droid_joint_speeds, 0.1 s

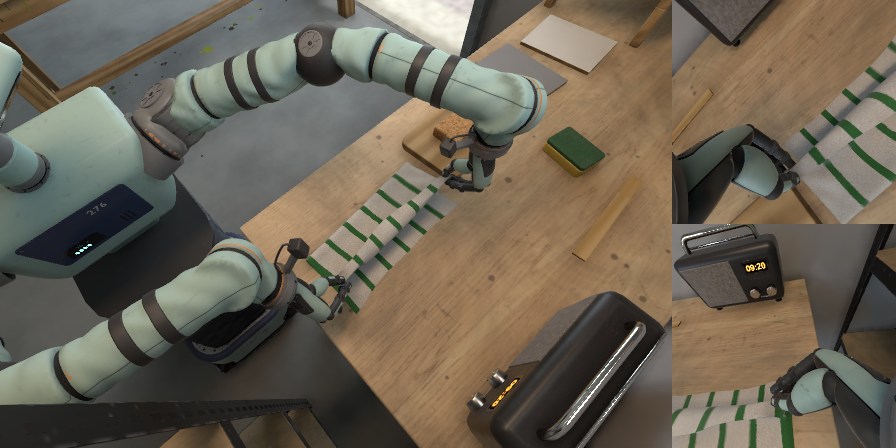R joints 119 11 -79 73 -120 67 -61, 503 271 70, -14 77 -62, 82 -26 -51, 0, tips 11 36 104, 19 45 106, 2 50 106. L joints -61 135 60 45 157 -110 25, 484 557 70, -64 -5 -77, -76 -10 64, 3, tips 13 -31 103, 17 -47 105, 3 -46 105. Torso joints 152. Camera 654 188 628, -39 24 -89, 65 76 -8

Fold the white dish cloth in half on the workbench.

[0.00, 0.00, 0.00, 0.00, 0.00, 0.00, 0.00, 0.54, 0.003, -0.024, -0.005, 0.000, 0.000, 0.000, 0.008, 0.015, -0.008, 0.00, 0.00, 0.00, 0.00, 0.00, 0.00, 0.00, 0.56, -0.009, 0.013, -0.006, 0.001, -0.013, -0.012, 0.009, -0.031, -0.004, 0.000]
